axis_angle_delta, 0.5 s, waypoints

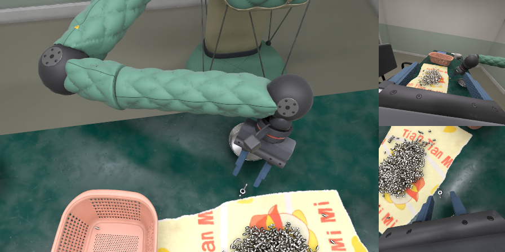R 745 -235 58, 37 -31 -87, -63 -77 0, 40. L 836 127 302, 13 -99 -7, -99 -12 -8, 110. Camera 976 -417 759, -47 9 -88, 15 99 2

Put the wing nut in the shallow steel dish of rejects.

right position: 1.9 -0.8 -2.0; rotation: 0.04 -0.04 -1.00 6.3
left position: 0.0 0.0 0.0
